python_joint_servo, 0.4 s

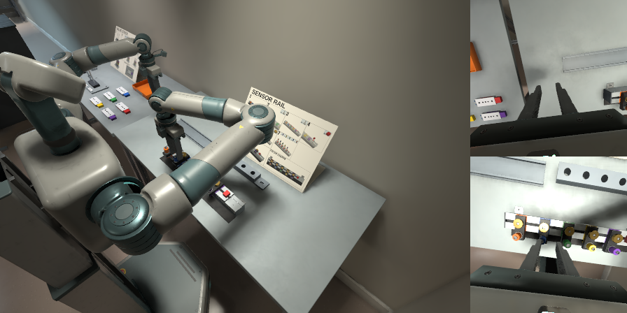R joints 94 2 -86 121 -85 91 -61, 366 92 115, 0 0 -100, 0 -100 0, 38. L joints 102 72 -91 106 96 -99 34, 526 482 158, 0 0 -100, 0 -100 0, 38. Torso joints 655. Base. Camera 52 -587 814, 49 51 -71, 71 -70 -1
right.servo_j([1.648, 0.034, -1.503, 2.115, -1.478, 1.589, -1.058])
right.gripper.move(0.038)
left.servo_j([1.775, 1.261, -1.581, 1.848, 1.678, -1.728, 0.596])
left.gripper.move(0.038)
torso.move(0.655)
base.move(0.000, 0.000, 0.000)

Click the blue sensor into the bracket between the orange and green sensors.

right.servo_j([1.695, 0.319, -1.402, 2.348, -1.345, 1.633, -1.096])
left.servo_j([1.774, 1.262, -1.581, 1.847, 1.677, -1.728, 0.595])
